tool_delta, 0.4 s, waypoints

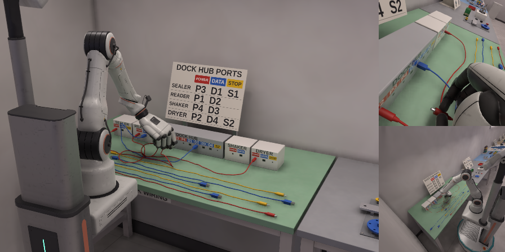R -121 787 1819, 10 97 22, 86 2 -51, 0, tips 24 54 154, 26 79 157, 9 64 89, -14 60 79, -31 60 72. Base. Camera 831, 0 35 94, 100 1 0

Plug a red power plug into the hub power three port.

R540500521513480511500t504522487i505477486m500500500r500500500l501500500 B500500500
